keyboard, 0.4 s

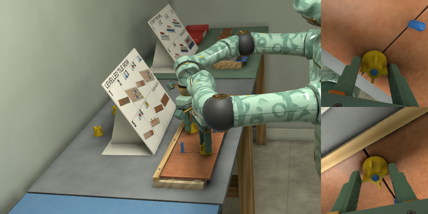R 35 738 1606, 0 100 0, 53 0 85, 42. L 72 739 1438, 0 100 0, -23 0 97, 42. Base. Camera 799, -4 38 92, 99 10 0

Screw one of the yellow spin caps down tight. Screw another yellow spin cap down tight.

R> s1 q45 L> s1 q45 j1
